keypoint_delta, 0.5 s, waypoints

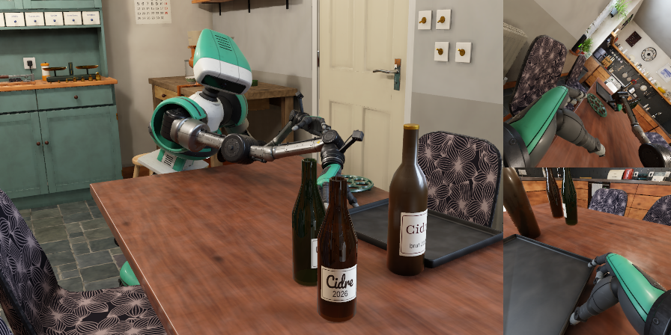R 224 470 1327, 35 82 -46, -76 -4 -65, 71, tips 13 -13 123, 17 103 124, 6 43 74, -10 40 66, -21 39 60. L 204 367 1958, -38 13 -91, -92 3 39, 96, tips 15 12 123, 21 -106 124, 4 -106 125, -13 -107 122, -28 -104 102. Camera 1238, -1 25 97, 100 3 0

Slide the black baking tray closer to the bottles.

R500504501488500489511502512t506506502i494488503m500500499l500500500 L501500500
